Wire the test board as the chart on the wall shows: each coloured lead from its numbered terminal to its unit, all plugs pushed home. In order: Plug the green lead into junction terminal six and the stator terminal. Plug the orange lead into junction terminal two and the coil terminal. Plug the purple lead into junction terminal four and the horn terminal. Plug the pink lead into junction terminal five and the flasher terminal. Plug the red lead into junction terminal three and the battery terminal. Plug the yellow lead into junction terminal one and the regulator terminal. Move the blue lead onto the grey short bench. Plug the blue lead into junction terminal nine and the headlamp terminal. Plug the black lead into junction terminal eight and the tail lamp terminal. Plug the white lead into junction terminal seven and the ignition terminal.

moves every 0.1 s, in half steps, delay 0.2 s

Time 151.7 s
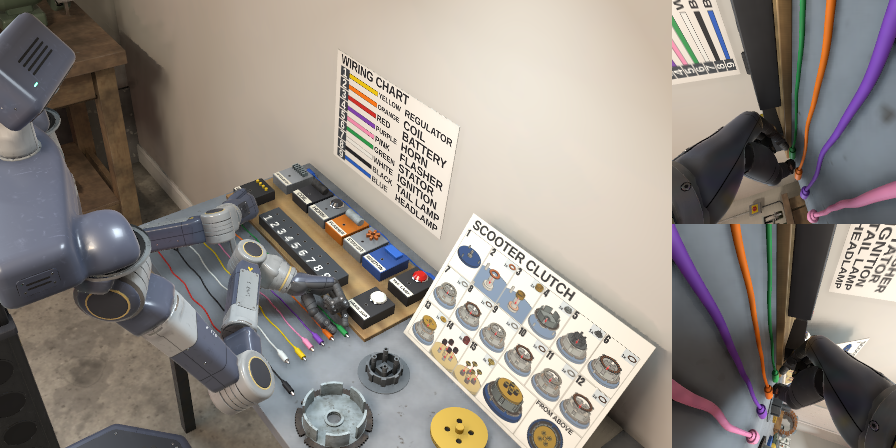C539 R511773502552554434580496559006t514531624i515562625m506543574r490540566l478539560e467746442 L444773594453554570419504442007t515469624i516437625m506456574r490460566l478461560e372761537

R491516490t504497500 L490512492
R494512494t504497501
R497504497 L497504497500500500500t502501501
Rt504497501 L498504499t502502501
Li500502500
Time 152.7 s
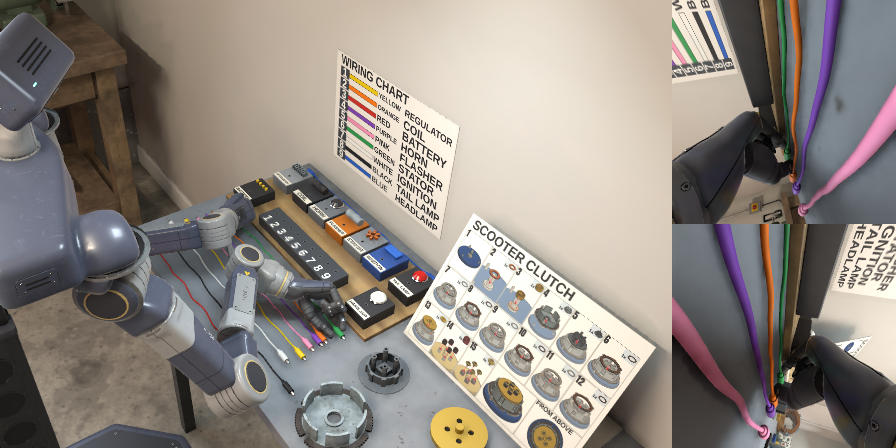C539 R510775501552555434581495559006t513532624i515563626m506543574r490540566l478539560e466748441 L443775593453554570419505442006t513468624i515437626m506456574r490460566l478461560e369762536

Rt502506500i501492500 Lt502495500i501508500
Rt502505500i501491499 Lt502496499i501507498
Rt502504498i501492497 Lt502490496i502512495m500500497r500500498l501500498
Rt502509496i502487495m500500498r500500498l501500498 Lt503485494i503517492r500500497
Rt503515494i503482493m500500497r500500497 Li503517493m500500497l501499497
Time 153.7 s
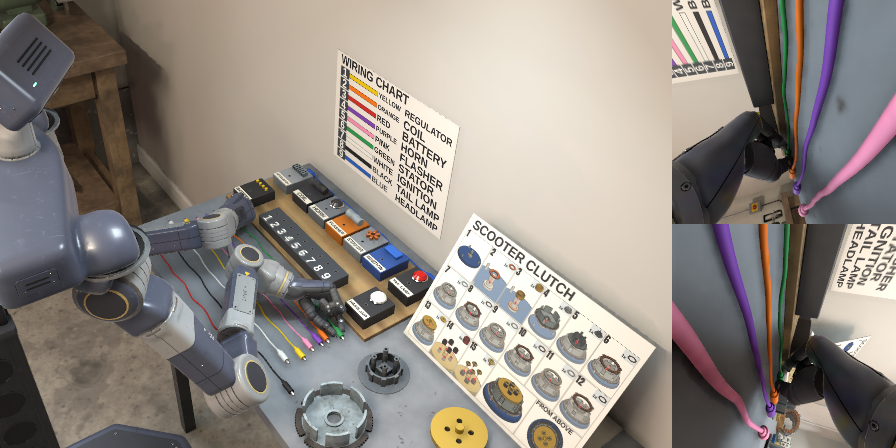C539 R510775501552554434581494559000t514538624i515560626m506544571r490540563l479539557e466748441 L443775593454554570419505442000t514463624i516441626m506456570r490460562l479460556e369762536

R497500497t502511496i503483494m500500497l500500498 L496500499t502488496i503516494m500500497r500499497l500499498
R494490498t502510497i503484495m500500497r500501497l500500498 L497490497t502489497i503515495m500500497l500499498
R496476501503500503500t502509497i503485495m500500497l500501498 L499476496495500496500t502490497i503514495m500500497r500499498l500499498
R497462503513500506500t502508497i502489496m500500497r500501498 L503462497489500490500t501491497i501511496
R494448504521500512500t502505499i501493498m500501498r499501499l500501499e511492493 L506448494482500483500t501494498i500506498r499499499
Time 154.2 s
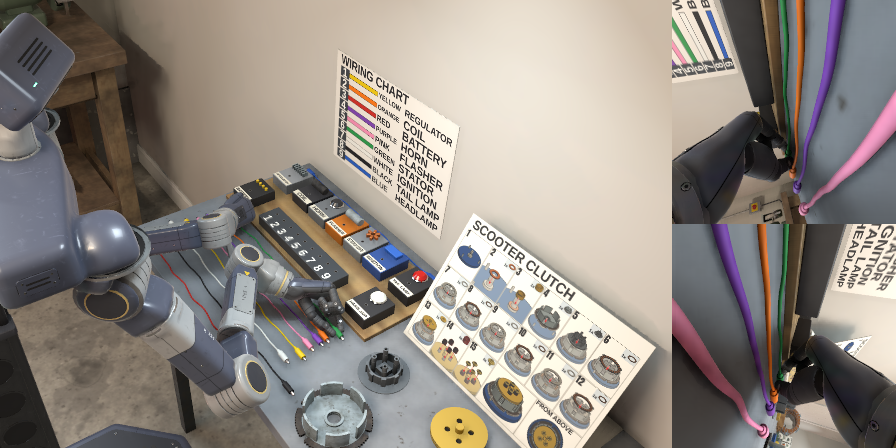C539 R510774500551555434581495559000t514537624i516558626m506544566r490540559l479539553e466748441 L442774593453554570419505442000t514463624i516442626m506456565r490459558l479459553e369762536

R494434506527500513500t502505499i500495499m500500501r499501501l500501501e511490491 L508434488480500478500t502495498i500505498m500500502r499499501l500500501
R497426509532498513500m500500503e510492495 L511424485477502473500m500500503r500499502l500500502
R502424513534498512500t501507498r500500502l500500502e513490500 L516420484478504471500t502493498m500500503
R504424520534498512500i501494498m500500502r500500502e516488508 L520420479478504471500t501493499m500500503r500500502l501501502
R505428529534496512500e518486517 L525424475478504471500
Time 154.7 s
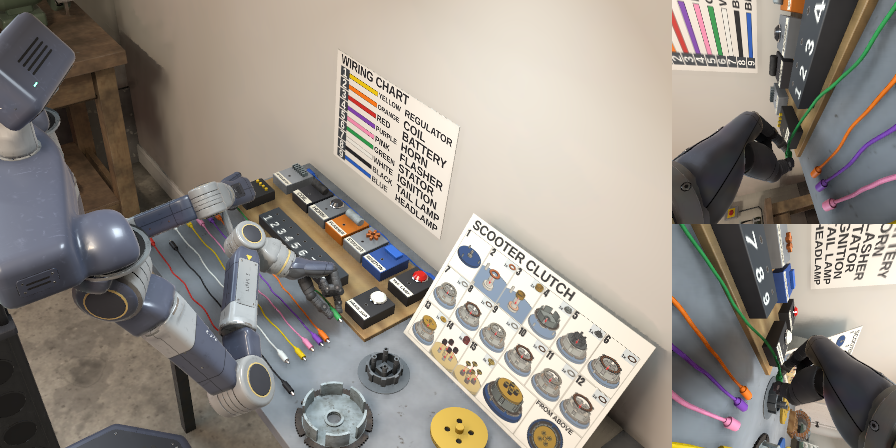C539 R509760503546572448581491558001t514535625i516558627m506544565r490542558l478541553e468746439 L445760590465572560419509442001t514465624i516442626m506456565r490458558l478459553e374761538

R505436535534494512500e519484519 L531432470475504473500
R507442542533494513500 L536440468475504473500
R510448550533494515500 L543448468475506475500
R516454558530494517500 L550458466474506476500
R521464562530494519500 L552468465472506478500
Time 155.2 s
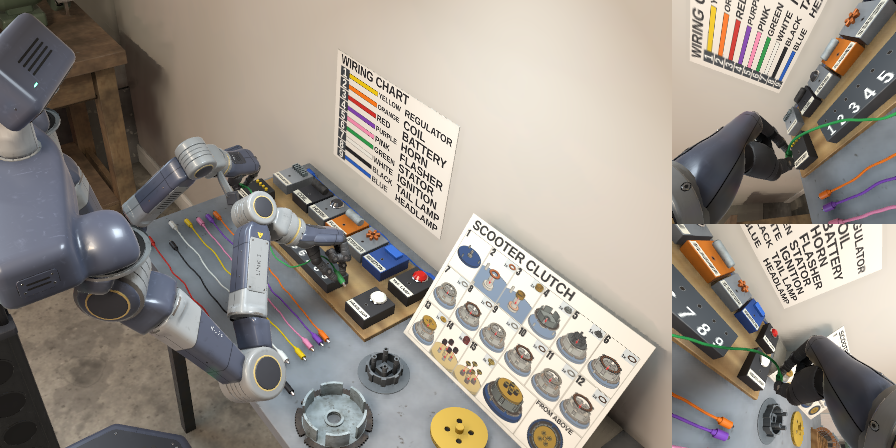C539 R510742513537590476580482557000t514536625i516558626m506544567r490541560l478540554e473742444 L454741583489590543421518442001t515464625i516442626m506456568r490458560l479460554e388756543

R524474565529494520500 L553474461471506480500
R526482568528494522500m500500501l501500501 L555482462468506481500
R524488572528494524500t501507498i500493498l501500500 L557488464468506483500
R526496572525494525500t502508497i501492497m500500499r500500499 L556496466467506485500
R527504568523494527500t502509497i501491497m500500498l500500498e510480527 L556506466467506487500t500494498
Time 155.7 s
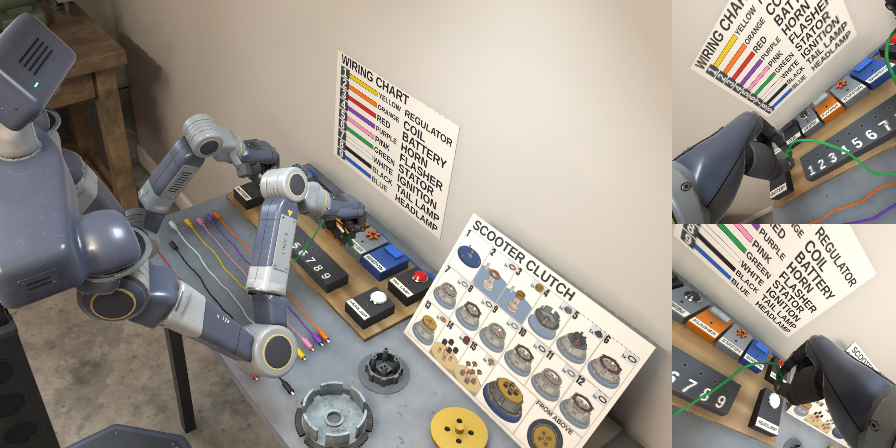C539 R516734531519598504581482557000t514536625i516558626m506544567r490541560l478540554e477736453 L470733572509598517421518441001t514464625i516442626m506456568r490458560l479460554e400750544

R528510560522494529500t502510497i502490497m500500497r500501498l500501498 L550512471466506488500
R528514554522496529500m500500497r500501498 L543514474466504488500t500493498i501507498
R524520548523498527500r500501498l500501498 L537520479466502488500t501492498i501508498m500500499
R520526541523498527500m500501498r500501498 L533524484467502487500t501493498i501507498
R517532531523498527500 L528532486467502487500t502494498i501506498
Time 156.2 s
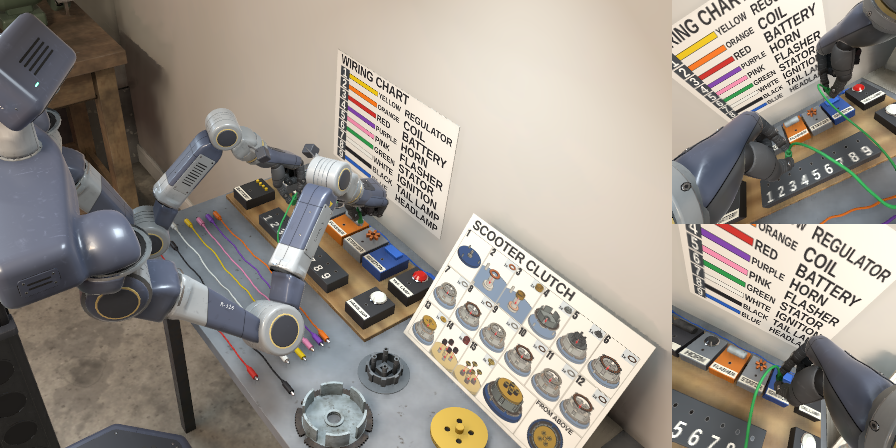C539 R523735550492596525581492558000t514536624i516558626m507544565r490542558l478541553e479731462 L486735562521597485420508441000t514464625i516442626m506456568r490458560l479460554e405747542

R513536523525500527500 L522538486467502487500
R510548520519500519500 L517548487475502487500t501494498m500500501
R507562522508500507500 L512562489
R504560518502500501500t501508498i501491497 L507562492
R499550508t501509497i501490496 L502550494498498499500
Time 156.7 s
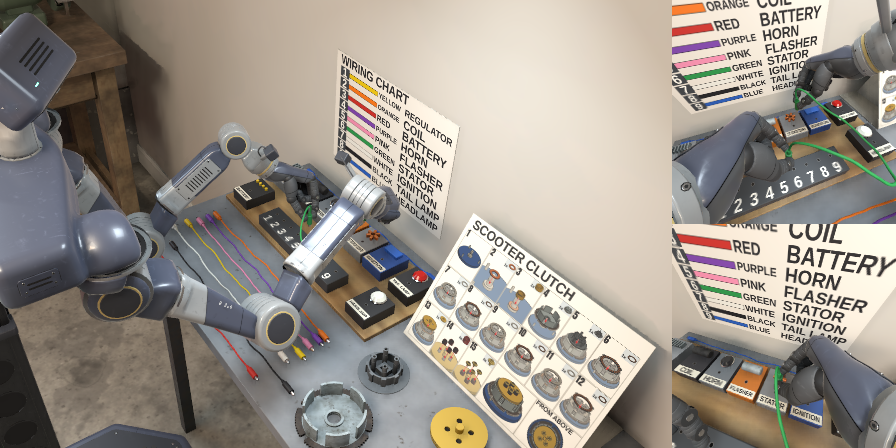C539 R526743560469584543581500558000t514536624i516558626m507545563r490543556l478542551e477732465 L494744557531585457419500442001t514465624i516442626m507456567r490458560l479460554e401750539

R498532499t501508498i501491497 L499530497
Rt501506498i500494498m500499501r500500501l501500501 L496510499
Rt502505499i501495499m500499503r500499502l501499502
R498498499t502506499r500499503l501499503
Rm500499503
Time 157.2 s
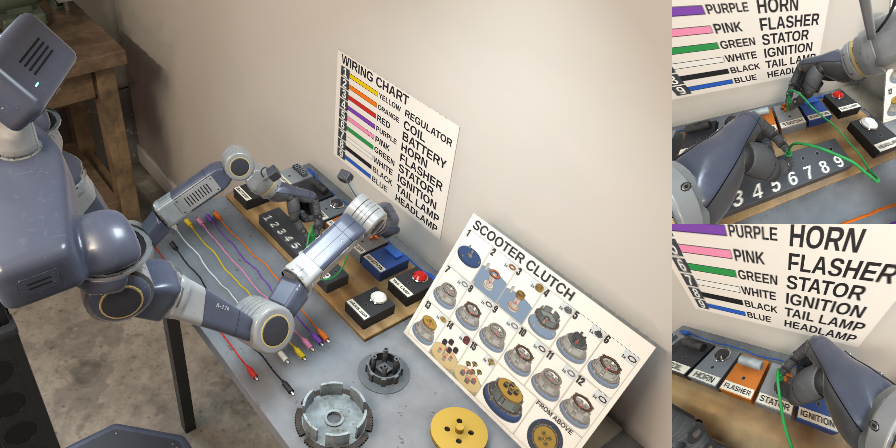C539 R527755563468584544581500559001t514536624i516558626m507545563r490543557l478542551e475735466 L495755556532584456419499441001t514465624i516442626m507456568r490458560l479460554e396753537

hold
hold
hold
hold
hold
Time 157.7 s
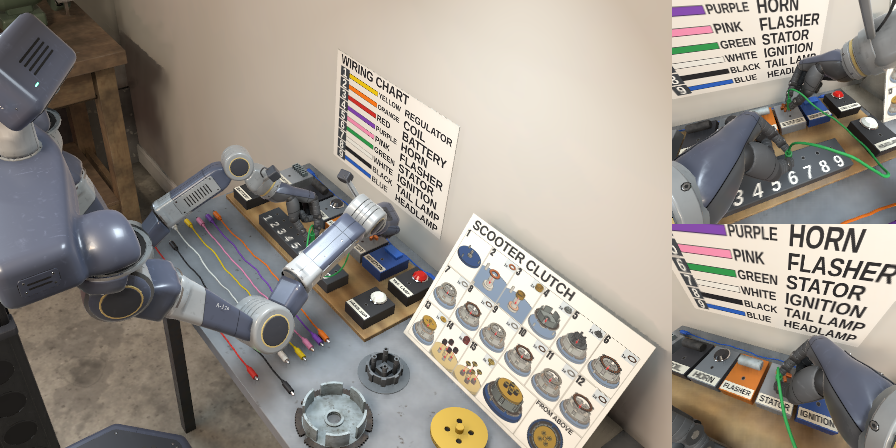C539 R527755563468584544581500558000t514536625i516559626m507544567r490542560l479541554e475735466 L495755556532584456419500441001t514465624i516442626m507456568r490458560l479460554e396753537

L498500499
hold
hold
R495506496499500502500 L499502502
R492514493497500503500 L501504503499500502500
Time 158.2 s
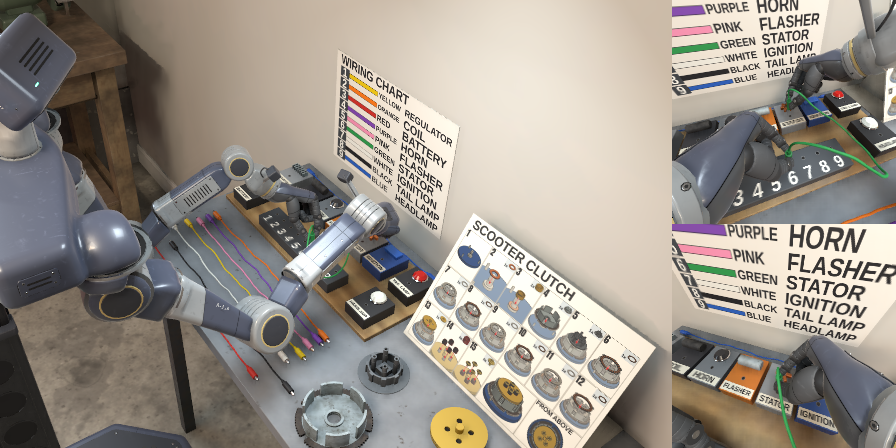C539 R527755563468584544581500558000t514536625i516559626m507543567r490542560l479541554e475735466 L495756556532584456419500441001t514465624i516442626m507456568r490458560l479460554e396753537

R494514494 L501504503497500503500
R496506499 L499504502497500503500
R496504499 L499504502
R496504499 L498504499
R497504497 L498506499
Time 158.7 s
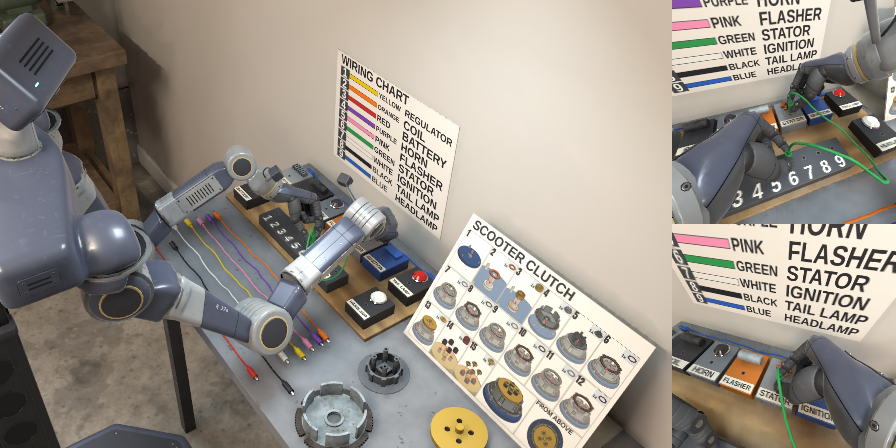C539 R527757562467584543581502558000t514536625i516559626m507543567r490542560l479541554e474736465 L496757556530584454419497441001t514465624i516442626m507456568r490458560l479460554e396753538

R497504497 L498506499
hold
Lt502493498i500505499
hold
hold
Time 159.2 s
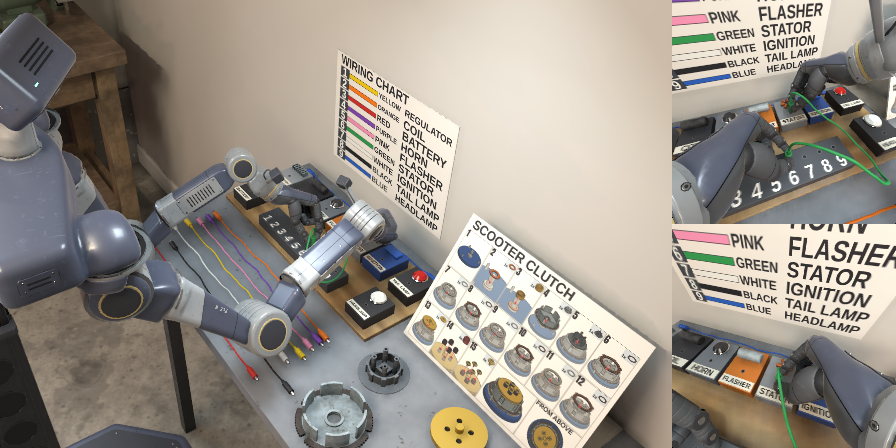C539 R526758561467584543581502558000t514536625i516559626m507543567r490542560l479541554e473736465 L496758556530584454419497441001t514465624i516442626m507456568r490458560l479460554e396753538

hold
hold
R499504502 L496504501
R499508502t502511496i501490496 L494510500t501490497i501510497
R498516499t502516494i502484494m500501499 L494518500t501488497i502513496m500500498r500500498l500499499
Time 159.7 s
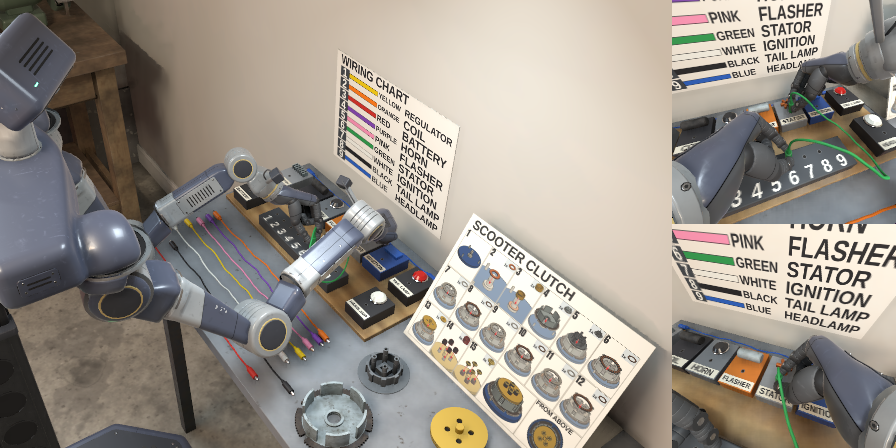C539 R526758561467584543581502558000t515536625i517559626m507543567r490542560l479541554e473736465 L496758556530584454419497441000t514464624i516441626m507456568r490458560l479460554e396753538

R497524497t502522491i503478491m500501498r500500498l500500499 L494524500t501486495i503515494m500500497l500499498
R499526496t503524490i504476490l500501498 L496524501t501483494i503518493r500499497
R499526497t502524490i503475489m500500497r500501497 L498524499t501481493i503519492m500500497l500499498
R498522499l500501498 L500524500t501479491i504521491r500499498
R496516499i504474488m500501498 L500516500499500504500t501476490i504523490m500499498
